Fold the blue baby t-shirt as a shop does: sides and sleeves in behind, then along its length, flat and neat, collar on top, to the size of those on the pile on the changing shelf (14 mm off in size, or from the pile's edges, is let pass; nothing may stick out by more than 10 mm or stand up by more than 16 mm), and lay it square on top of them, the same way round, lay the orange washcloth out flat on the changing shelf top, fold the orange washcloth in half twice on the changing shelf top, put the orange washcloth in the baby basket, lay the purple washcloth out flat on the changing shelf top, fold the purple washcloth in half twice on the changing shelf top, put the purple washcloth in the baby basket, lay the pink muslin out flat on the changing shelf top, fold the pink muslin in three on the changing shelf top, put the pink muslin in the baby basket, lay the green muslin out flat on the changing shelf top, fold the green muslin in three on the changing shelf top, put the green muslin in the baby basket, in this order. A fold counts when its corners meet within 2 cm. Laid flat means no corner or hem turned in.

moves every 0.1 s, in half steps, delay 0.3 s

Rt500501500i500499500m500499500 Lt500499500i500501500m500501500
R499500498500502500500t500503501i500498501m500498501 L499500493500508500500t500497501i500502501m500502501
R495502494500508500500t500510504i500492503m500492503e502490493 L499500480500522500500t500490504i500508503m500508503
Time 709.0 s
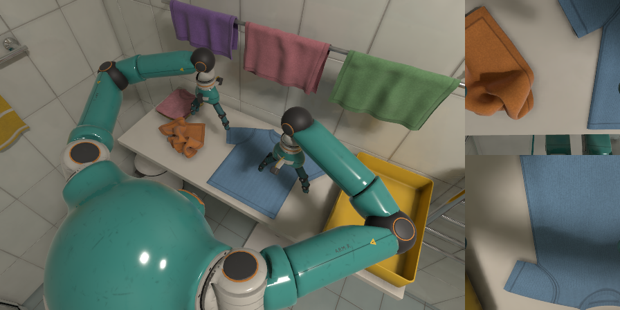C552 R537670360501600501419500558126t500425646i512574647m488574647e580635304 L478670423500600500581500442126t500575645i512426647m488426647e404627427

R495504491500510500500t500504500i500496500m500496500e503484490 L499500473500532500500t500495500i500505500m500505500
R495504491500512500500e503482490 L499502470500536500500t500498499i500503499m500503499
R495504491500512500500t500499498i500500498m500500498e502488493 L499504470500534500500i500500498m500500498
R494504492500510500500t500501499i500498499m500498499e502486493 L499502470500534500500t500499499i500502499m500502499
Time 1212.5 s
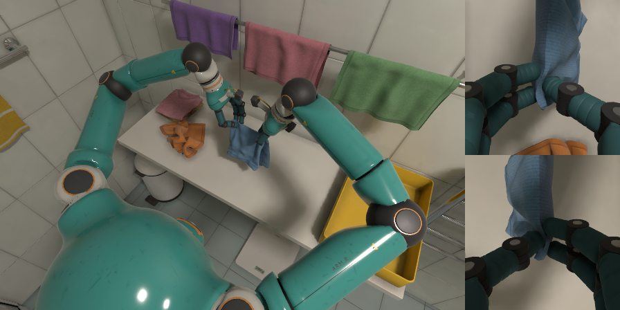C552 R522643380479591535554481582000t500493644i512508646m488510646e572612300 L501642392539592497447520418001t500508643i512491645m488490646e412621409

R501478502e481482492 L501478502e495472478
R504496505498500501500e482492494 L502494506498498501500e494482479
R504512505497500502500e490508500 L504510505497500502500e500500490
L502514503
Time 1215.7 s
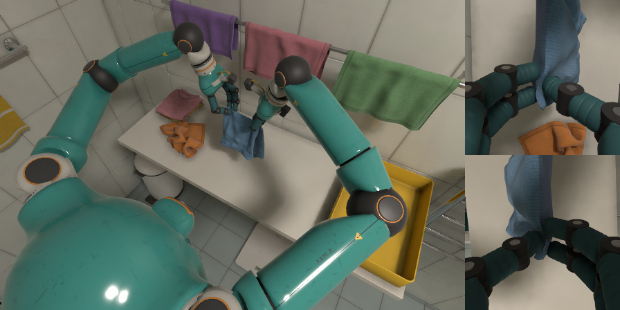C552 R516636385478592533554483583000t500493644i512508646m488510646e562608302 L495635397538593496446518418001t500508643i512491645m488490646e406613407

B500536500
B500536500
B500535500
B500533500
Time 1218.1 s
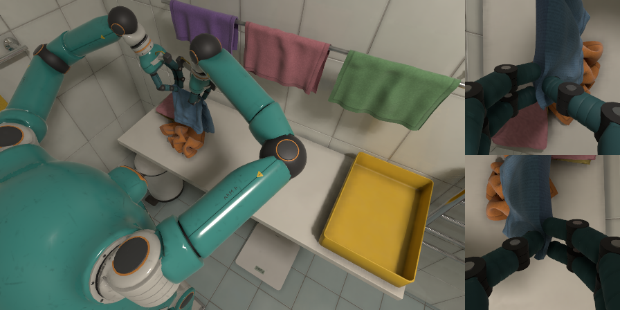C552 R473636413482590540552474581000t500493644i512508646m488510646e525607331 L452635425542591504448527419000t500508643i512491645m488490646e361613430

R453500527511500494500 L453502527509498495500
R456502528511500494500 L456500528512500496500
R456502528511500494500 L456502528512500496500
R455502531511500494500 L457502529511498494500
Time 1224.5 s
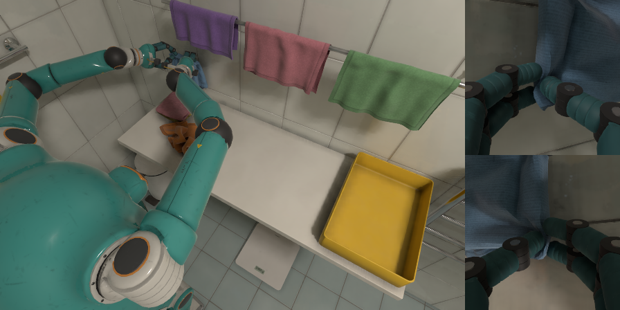C552 R459650481505533594520407532000t500493643i512509646m488510646e487622359 L438649492567537564480593468000t500507643i512492645m488491646e330633422

R500530500 L500530500
R500520500 L500520500
R500506500
hold
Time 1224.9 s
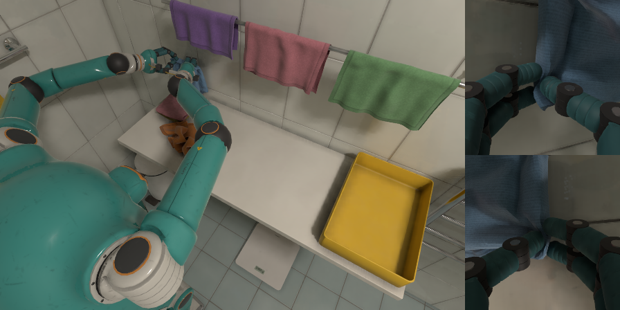C552 R459657481506533594520407532000t500493643i512509646m488510646e487627359 L437656492567537564480593468000t500507643i512492645m488491646e330637422

hold
hold
hold
L502500499
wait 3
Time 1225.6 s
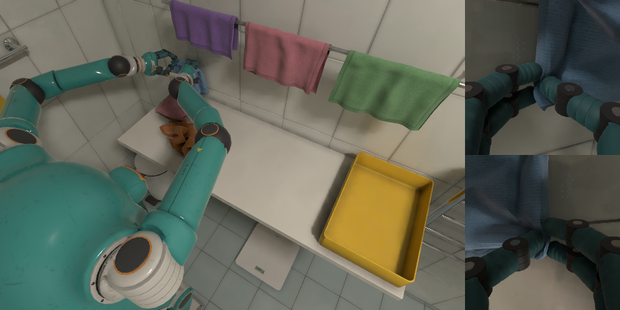C552 R459657481506533594520407532000t500493643i512509646m488510646e486628359 L437657492567537564480593468000t500507643i512492645m488491646e330637422

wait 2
R495504491 L494506489
R489508480 L489510480
R486512476 L487510477
R487510477 L485508478
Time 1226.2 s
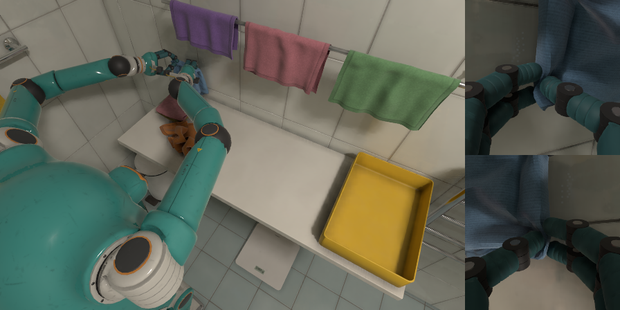C552 R458658480506533594520407532000t500493643i512509646m488510646e487628358 L437657491567537564480593468000t500507643i512492645m488491646e330638421

R485508478498500501500 L485508478
R487506480 L487506477498500501500
R488504479497500502500 L488506479
R488504479 L488506479497500502500
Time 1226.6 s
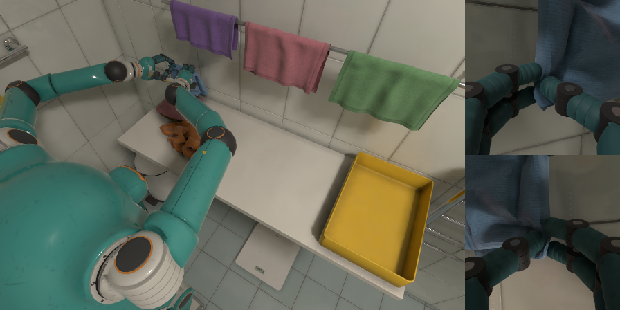C552 R455660475505534594520407532000t500493643i512509646m488510646e490629357 L434660486567537565480593468000t500507643i512492645m488491646e326638419

R487506480497500502500 L487506480
R487508480 L487504480497500502500
R487508480496500501500 L487508480497500502500
R487508477494500502500 L487510477495500504500
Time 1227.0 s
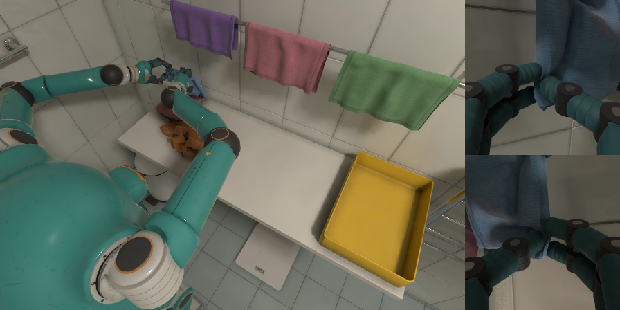C552 R453661470505535593522408534000t500493643i512509646m488510646e493629356 L431661482566539564479592466000t500507643i512492645m488491646e322637417

R487510477494500502500 L487512477494502502500
R485512478495500504500 L485512478494500502500
R485514478495500504500 L487514477495500504500
R485514478494500505500 L488514479495500504500
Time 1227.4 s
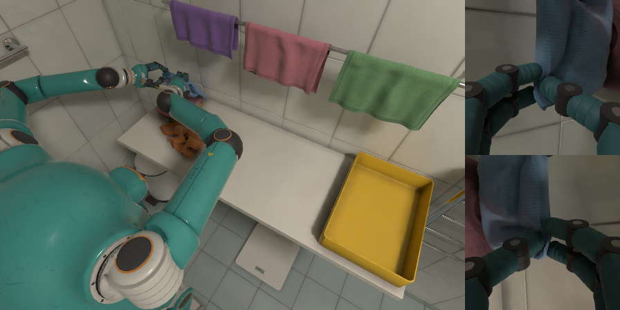C552 R450663466504539592523410537000t500493643i512508646m488510646e494630356 L428663477566542562477590463000t500507643i512492645m488491646e319635416

R488516479492500503500 L487516480492500503500
R489516480492500503500 L487516480491500505500
R488518482491500505500 L488520482492500506500
R488520482491500505500 L489520483492500506500
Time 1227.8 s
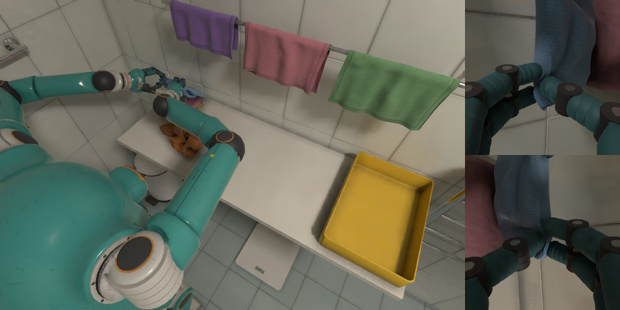C552 R447666461503543590526412541000t500493644i512508646m488510646e495630355 L425666473565546561475588460000t500507643i512492645m488491646e316633414

R489522483492500506500 L491522482491500505500
R490522485492500506500 L491522482491500505500
R490520485492500503500 L490522485494500505500
R490520485492500503500 L490520487494500505500
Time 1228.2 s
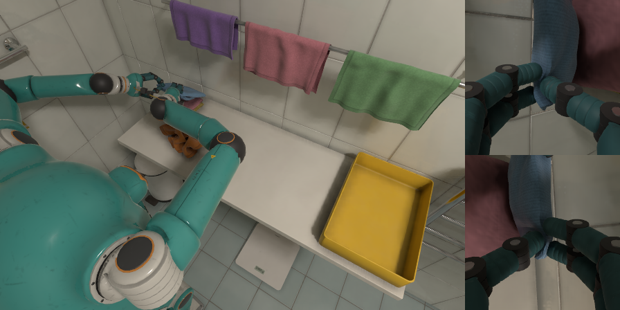C552 R444670458502548588528415545000t500493644i512508646m488510646e496631355 L423670469563552558472585455000t500507643i512492645m488491646e315631413

R493524488492500503500 L491522489492500503500
R494524489494500505500 L494522489492500503500
R494524489494500505500 L494526489494500505500
R494524489492500503500 L494526489494500505500
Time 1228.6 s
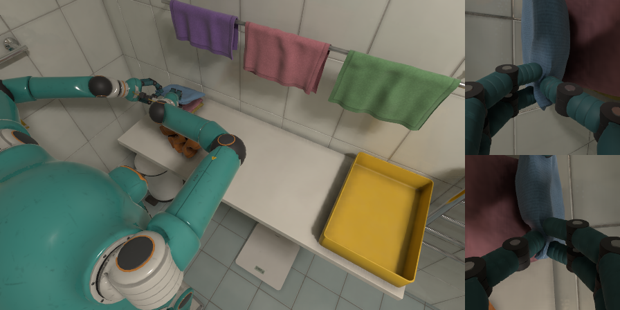C552 R442675454500552585531419550000t500493644i512508646m488510646e496633354 L421675466561557555469581451000t500507643i512492645m488491646e314630413

R494524489492498503500 L494526489492500503500
R494526492494500505500 L494524489492500503500
R494528492492500506500 L494526492491500505500
R494526492491500505500 L495526494492500506500
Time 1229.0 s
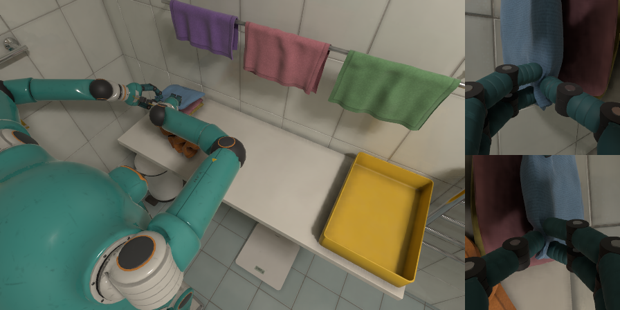C552 R441680452499557582534423554000t500493644i512508646m488510646e496635354 L420680463559562552466578447000t500507643i512492645m488491646e314631413

R498516494 L498516497
L499506498498500501500
hold
hold
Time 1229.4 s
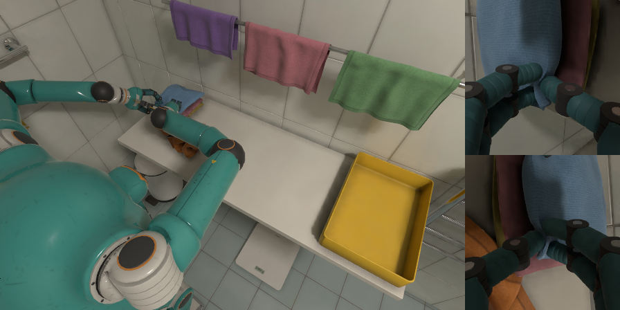C552 R440686450496561579536427558000t500493644i512508646m488510646e495637354 L419686462557566549464573442000t500507643i512492645m488491646e315632413

hold
R499502498 L500502497
R498504494 L499504493
R498506491 L498506491
R499506493 L499506493
R499506493 L499506493
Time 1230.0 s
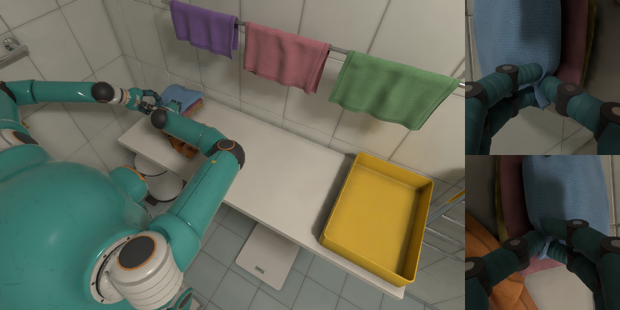C552 R440687450496561579536427558000t500493644i512508646m488510646e495638354 L419686461557567548464573442000t500507643i512492645m488490646e314632413

R499506493 L499506493
R498506491 L497506492
R497504492 L497506492
hold
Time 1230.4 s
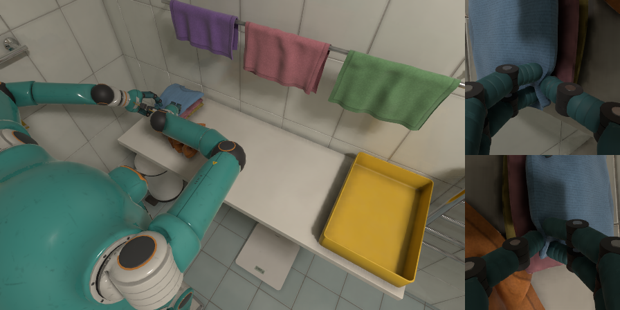C552 R439688448496561579536427558000t500493644i512508646m488510646e496639353 L418687460557567548464573442000t500507643i512492645m488490646e314633412

hold
R500502500
hold
hold
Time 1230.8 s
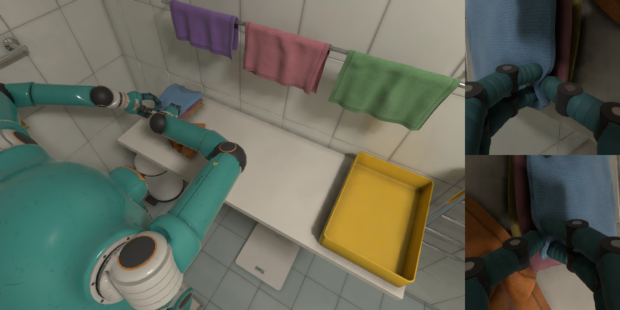C552 R439688447496561579536427558000t500493644i512508646m488510646e496639353 L418688459557566549464573442000t500507643i512492645m488490646e313633412

hold
R499500498 L499500498
L498500497
R499498496 L498500497
R498498494 L498498494
R496498495 L498498494
R498498497 L498498497
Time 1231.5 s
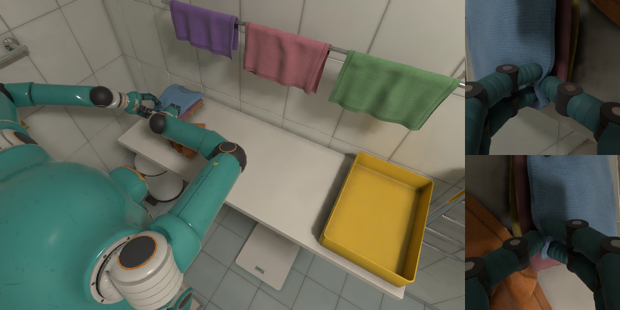C552 R439688447497561579536427558000t500493644i512508646m488510646e496639353 L418688458557566549464573442000t500507643i512492645m488490646e313633412

R498498497
L499500498
hold
hold
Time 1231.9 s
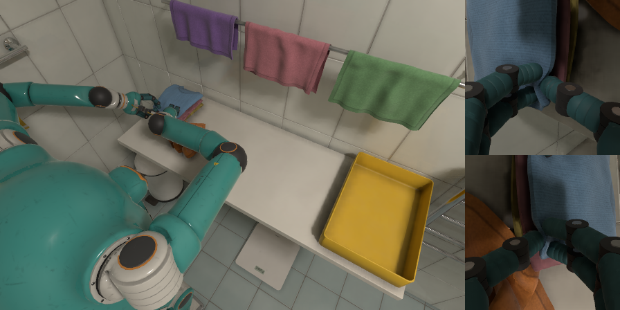C552 R438688446496561579536427558000t500493644i512508646m488510646e497639353 L417687457557566549464573442000t500507643i512492645m488490646e313632411

hold
R500498500t500507496i500494497m500492496 Lt500494497i500505498m500507496
R499498498498500501500t500498500i500501500m500499499 L499500498498500501500t500503501i500498501m500500499
Rt500493502i500506501m500504500 L499498498t500509502i500493501m500495500
R499498498498500501500t500487502i500511501m500510501 L499498498498500501500t500513503i500489502m500491501
Rt500491502i500507501m500507501e502506499 L500498497t500509502i500493501m500494501
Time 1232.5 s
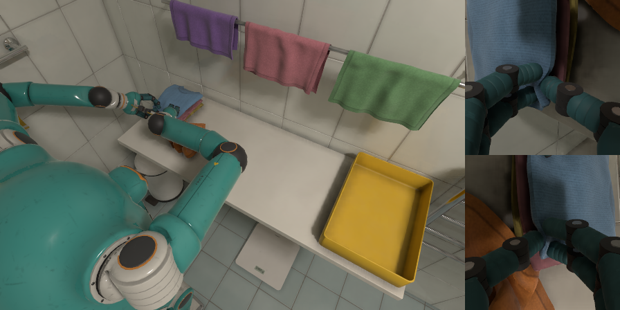C552 R438688446496561579536427558000t500493644i512508646m488510646e497639353 L417687457557567548464573442000t500507643i512492645m488490646e313632411

R500498497498500501500t500490500i500509500m500509500 L500496497t500509501i500491501m500492501
R499500496t500497500i500503500m500503500 L499496498498500501500t500503500i500496500m500496500
R498494497t500493500i500508500m500508500 L498496497t500507500i500492500m500492500
R496496495498500501500t500497500i500504500m500504500 L498496497497500500500t500503500i500497500m500497500
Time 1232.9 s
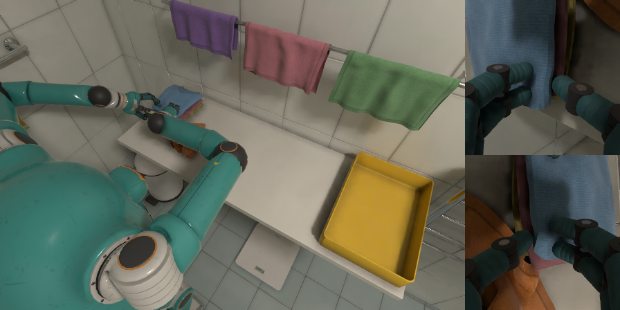C552 R438687445496562579537428559019t500481646i512517647m488518647e497639353 L417687456556568548463572441019t500519646i512483647m488482647e312631411

R496496495t500492500i500509500m500509500 L496496495t500508500i500492500m500492500
R498494497498500501500t500497500i500503500m500503500 L496494495498500501500t500503500i500497500m500497500
R498490497497500502500t500494500i500506500m500506500 L498492494t500506500i500494500m500494500
R498486494t500497500i500503500m500503500 L498486494497500502500t500503500i500497500m500497500
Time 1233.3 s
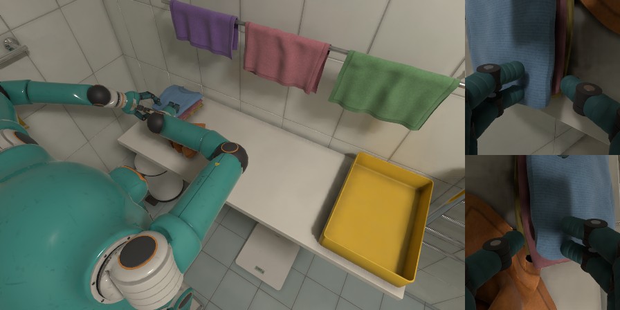C552 R437686444495563578538429559032t500475646i512524647m488524647e497639353 L416686456556568547463571440032t500525646i512476647m488476647e312629411

R497480492496500501500t500496500i500504500m500504500 L496480495495500504500t500504500i500496500m500496500
R494476492494500502500t500497500i500503500m500503500 L495476494495500504500i500497500m500497500
R494474492i500503500 L495472491496500501500t500503500i500497500m500497500
R494474489497500502500 L494472489496500501500
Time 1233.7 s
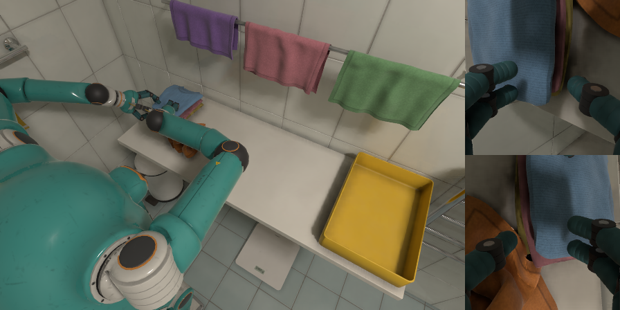C552 R437684443495564577539430560043t500469646i512529647m488530647e498637353 L416684455555570546462570439043t500531646i512471647m488471647e312627411

R493472488495500504500 L493474488495500504500
R490474485494500502500 L490474485495500504500
R489474480494500502500 L489474480494500502500
R486472476495500504500 L486474476494500502500
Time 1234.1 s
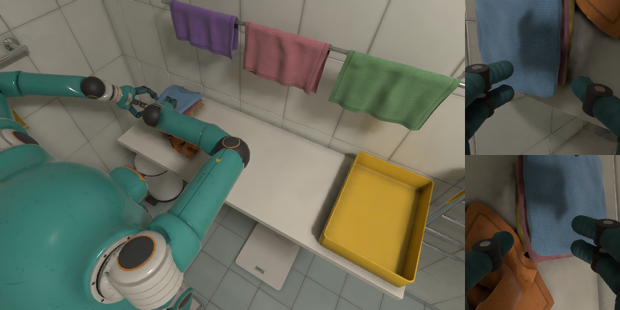C552 R435678441493566575540433563049t500466646i512533647m488532647e499632353 L414678453554572543461567437050t500534646i512468647m488467647e311620410

R483472472495498504500 L483472472495500504500
R483476472494498502500 L483474472495500504500
R489484483 L489484483
hold
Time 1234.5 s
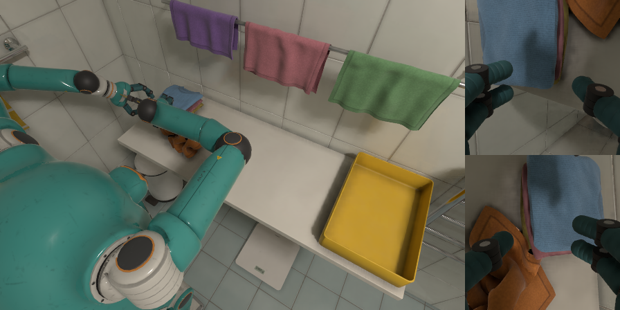C552 R433672436492569572541436565049t500466646i512533647m488532647e499628353 L411672448552575541459564435050t500534646i512467647m488467647e309611407

hold
hold
L505480529487498500500t500503500i500496500m500496500
L511460558475494497500
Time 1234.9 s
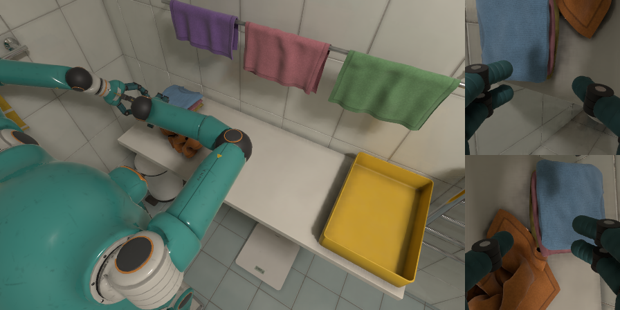C552 R431670433491570571541438567049t500466646i512533647m488532647e499627354 L409669445551576539458562434050t500534646i512467647m488467647e308607405

L516454569469494494500t500511500i500488500m500489500
L517460566469494494500t500503500i500497500m500497500
R500500500 L517464560471494495500t500509500i500491500m500491500
L518468558472496497500t500504500i500496500m500496500
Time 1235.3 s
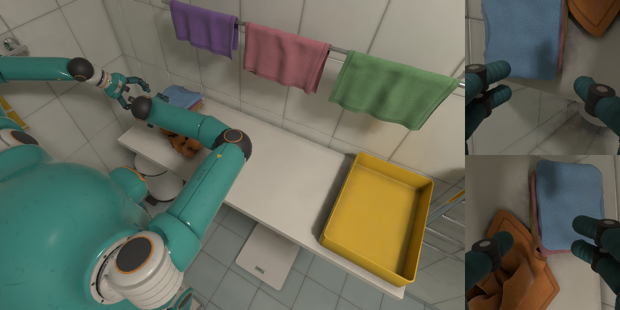C552 R431670433491570571541438567049t500466646i512533647m488532647e499627354 L411664452551580531461554426056t500537646i512464647m488464647e312612409

L519472556472500500500t500512500i500488500m500488500
L520476553474506503500t500504499i500496499m500496499
L521480552477510503500t500510499i500490499m500490499
L521482549478510505500t500504500i500496500m500496500
